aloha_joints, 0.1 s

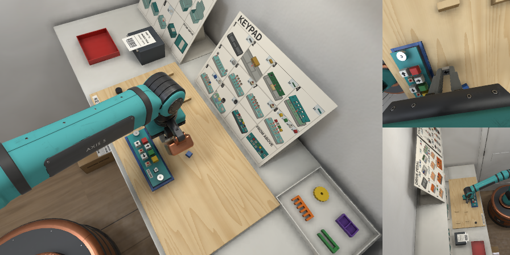R joints -12 6 99 0 75 104, 699 130 55, 0 0 -100, 100 -4 0, 17. Camera 549 -165 721, 31 37 -87, 84 -54 7
[-0.203, 0.102, 1.724, -0.002, 1.312, 1.812, 0.15]

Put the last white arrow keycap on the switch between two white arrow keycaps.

[-0.218, 0.035, 1.744, -0.002, 1.360, 1.827, 0.00]
